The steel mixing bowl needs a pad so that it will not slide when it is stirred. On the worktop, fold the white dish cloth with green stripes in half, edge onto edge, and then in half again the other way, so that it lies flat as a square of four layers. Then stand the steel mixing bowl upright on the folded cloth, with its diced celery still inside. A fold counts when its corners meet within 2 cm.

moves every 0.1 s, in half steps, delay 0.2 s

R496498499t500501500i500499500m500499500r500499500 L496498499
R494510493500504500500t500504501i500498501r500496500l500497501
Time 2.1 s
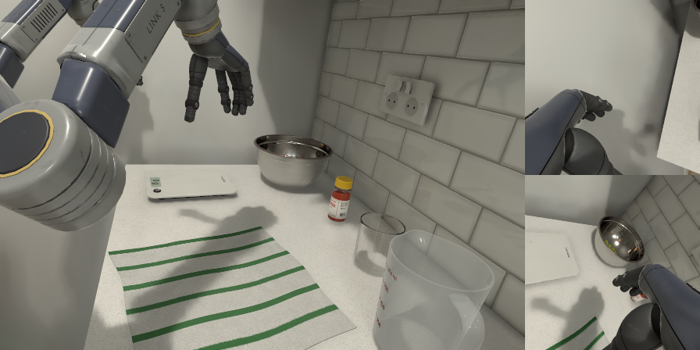C521 R481527394500600500548500588096t515488623i521606624m504606625r487607622l472604602e457527314 L411530472500600500452500412096t515512623i521394624m504394625r487393622l472396602e375532399

R489528485500512500500t500521504i500488503m500492500
R486556480501522498500t500502501i500498501m500497500
R486582480501530498500m500499500
R487598482500534500500e449570477
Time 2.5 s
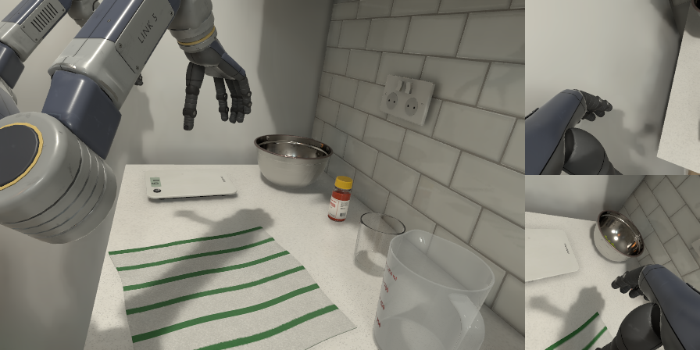C521 R480532392500600500554500584085t515500626i521598626m504601625r488603622l472601603e455530313 L411530472500600500452500412096t515512623i521394624m504394625r487393622l472396602e375532399

R490602488500536500500e446588497
R492602488501536498500e438606517
R490602492501536498500t500499500e424618538
R492592493501532498500e416614552
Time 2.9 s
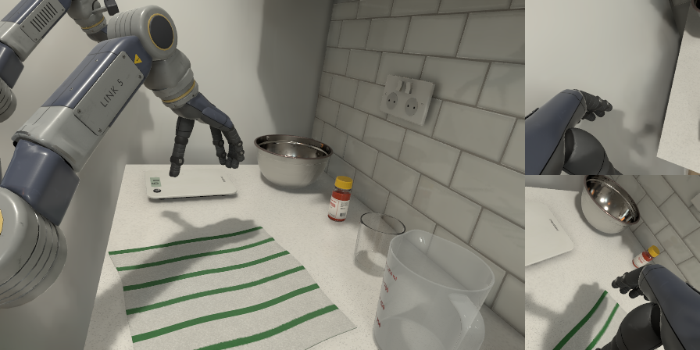C521 R478557388500600501576499565095t515492624i521602625m504602625r487603622l472601603e440552311 L411530472500600500452500412096t515512623i521394624m504394625r487393622l472396602e375532399

R493580495501528498500e415598560
R495562496498518499500e423574557
R496546499498508499500e437550547
R499528497e461530530
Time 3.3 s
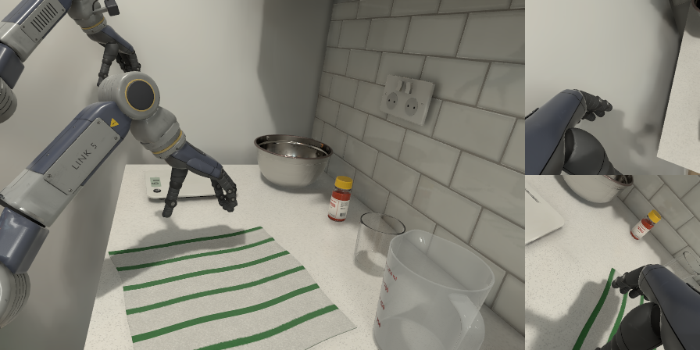C521 R477575387501600501587499548096t515491624i521602625m504602625r487603622l472601603e422574323 L411530472500600500452500412096t515512623i521394624m504394625r487393622l472396602e375532399

hold
hold
R496498499
hold
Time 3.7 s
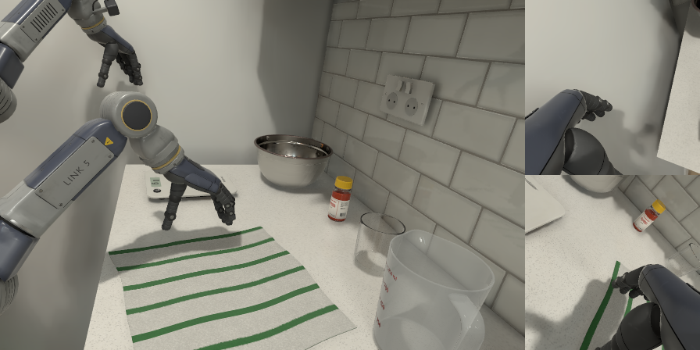C521 R477578387501600501588499548096t515491624i521602625m504602625r487603622l472601603e417578327 L411530472500600500452500412096t515512623i521394624m504394625r487393622l472396602e375532399

R496508499
R495520496
R494520498
R496512499
R497508497
